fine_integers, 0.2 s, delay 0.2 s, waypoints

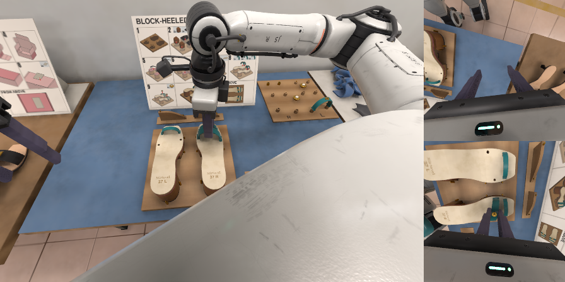R 392 -188 90, 0 0 -100, 79 -62 0, 19. L 456 202 158, 0 0 -100, 7 100 0, 76. Head -31 55. Camera 132 -38 462, 49 -30 -82, -52 -85 0
39206,-18762,8982,28228,13738,-32,1891,45615,20168,15782,-1050,-31356,-20,7628,-5491,9579

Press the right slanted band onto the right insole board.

39191,-18770,8687,28296,13639,-25,39,45536,20145,15781,-1057,-31355,-20,7628,-5471,9579
